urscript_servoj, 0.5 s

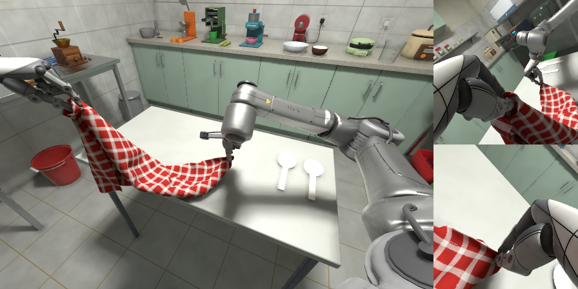R joints 53 61 -40 119 -134 102 -100, 572 -250 86, 0 0 -100, 90 -44 0, 0, tips 17 40 135, 18 56 136, 7 48 68, -11 46 60. L joints 66 56 -24 94 124 -78 -36, 633 153 323, 0 -43 -90, 0 90 -43, 0, tips 20 -57 131, 16 -72 135, 7 -49 68, -11 -46 60. Torso joints 585. Head -21 39. Camera 135 -31 534, 72 -28 -63, -36 -93 0
servoj([0.9224, 1.0609, -0.7007, 2.0833, -2.3371, 1.7802, -1.7439]) # right
rq_move(255) # right
set_thumb([0.017, 0.040, 0.135]) # right
set_index([0.018, 0.056, 0.136]) # right
set_middle([0.007, 0.048, 0.068]) # right
set_ring([-0.011, 0.046, 0.060]) # right
servoj([1.1508, 0.9774, -0.4202, 1.6319, 2.1610, -1.3547, -0.6207]) # left
rq_move(255) # left
set_thumb([0.020, -0.057, 0.131]) # left
set_index([0.016, -0.072, 0.135]) # left
set_middle([0.007, -0.049, 0.068]) # left
set_ring([-0.011, -0.046, 0.060]) # left
set_torso([0.585])
set_head([-0.3720, 0.6813])

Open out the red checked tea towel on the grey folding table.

servoj([0.9374, 1.0713, -0.7091, 2.0810, -2.3209, 1.7774, -1.7409]) # right
rq_move(254) # right
set_thumb([0.019, 0.062, 0.127]) # right
set_index([0.022, 0.035, 0.126]) # right
set_ring([-0.011, 0.047, 0.060]) # right
servoj([1.1530, 0.9774, -0.4200, 1.6303, 2.1613, -1.3565, -0.6204]) # left
set_thumb([0.024, -0.088, 0.109]) # left
set_index([0.024, -0.030, 0.114]) # left
set_ring([-0.011, -0.045, 0.061]) # left
